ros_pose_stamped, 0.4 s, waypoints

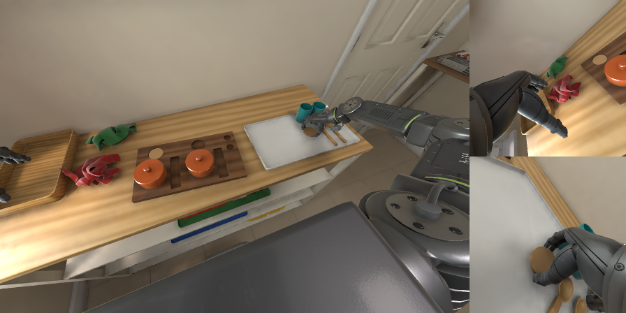R 487 -536 878, 2 1 -100, 92 38 2, 54, tips 12 5 104, 20 70 105, 5 72 105, -8 35 50, -18 33 46. L 432 369 1111, 0 0 -100, -100 0 0, 81, tips 13 10 103, 18 -89 104, 3 -90 105, -11 -90 102, -24 -88 86. Base. Head -20 55. Camera 120 -25 1413, 54 -20 -82, -34 -94 0
right_pose: {position: {x: 0.4868, y: -0.5360, z: 0.8778}, orientation: {x: 0.557, y: 0.831, z: 0.008, w: 0.006}}
right_gripper: {position: 0.0536}
right_thumb: {thumb_x: 0.0121, thumb_y: 0.0049, thumb_z: 0.1040}
right_index: {index_x: 0.0204, index_y: 0.0703, index_z: 0.1053}
right_middle: {middle_x: 0.0050, middle_y: 0.0718, middle_z: 0.1053}
right_ring: {ring_x: -0.0080, ring_y: 0.0345, ring_z: 0.0503}
right_little: {little_x: -0.0181, little_y: 0.0331, little_z: 0.0456}
left_pose: {position: {x: 0.4320, y: 0.3692, z: 1.1105}, orientation: {x: 0.707, y: -0.707, z: -0.001, w: 0.001}}
left_gripper: {position: 0.0806}
left_thumb: {thumb_x: 0.0126, thumb_y: 0.0104, thumb_z: 0.1033}
left_index: {index_x: 0.0177, index_y: -0.0890, index_z: 0.1043}
left_middle: {middle_x: 0.0033, middle_y: -0.0895, middle_z: 0.1052}
left_ring: {ring_x: -0.0106, ring_y: -0.0901, ring_z: 0.1021}
left_little: {little_x: -0.0236, little_y: -0.0879, little_z: 0.0857}
base: {forward: 0.0000, left: 0.0000, turn_left: 0.000}
head: {pan: -0.350, tilt: 0.961}

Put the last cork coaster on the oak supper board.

right_pose: {position: {x: 0.4867, y: -0.5360, z: 0.8869}, orientation: {x: 0.556, y: 0.831, z: 0.008, w: 0.006}}
right_gripper: {position: 0.0392}
right_thumb: {thumb_x: 0.0141, thumb_y: 0.0129, thumb_z: 0.1050}
right_index: {index_x: 0.0201, index_y: 0.0666, index_z: 0.1052}
right_middle: {middle_x: 0.0050, middle_y: 0.0693, middle_z: 0.1051}
right_ring: {ring_x: -0.0080, ring_y: 0.0346, ring_z: 0.0502}
right_little: {little_x: -0.0180, little_y: 0.0336, little_z: 0.0450}
left_pose: {position: {x: 0.4317, y: 0.3694, z: 1.1106}, orientation: {x: 0.707, y: -0.707, z: 0.000, w: 0.001}}
head: {pan: -0.347, tilt: 0.961}
